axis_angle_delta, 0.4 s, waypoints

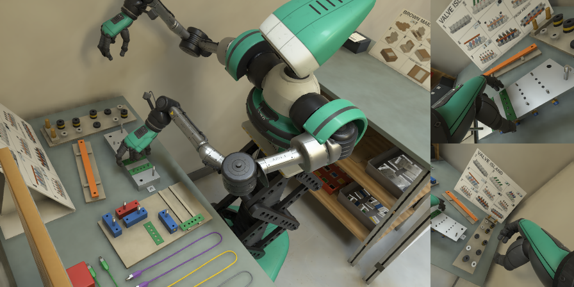R 448 -428 1123, 1 1 -100, 99 10 1, 30, tips 15 24 124, 24 69 125, 6 69 125, -10 40 66, -21 39 59. L 482 -159 896, 0 0 -100, -99 -11 0, 85, tips 15 4 125, 24 -97 125, 7 -97 125, -10 -41 63, -22 -40 57. Base. Camera 800 638 1801, -46 -57 -68, -85 50 16

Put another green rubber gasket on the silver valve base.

right gripper: 3.0; thumb: 0.0 0.0 0.0; index: 0.0 0.0 -0.1; middle: 0.0 0.0 0.0; ring: 0.0 0.0 0.0; little: 0.0 0.0 0.0
left position: 0.0 0.1 3.7; rotation: -0.01 -0.03 -1.00 0.5; gripper: 5.3; thumb: 0.0 -1.7 0.0; index: 0.0 1.9 0.0; middle: 0.0 1.9 0.0; ring: 0.0 0.1 0.3; little: 0.0 0.1 0.2
base: 0.0 0.0 0.0
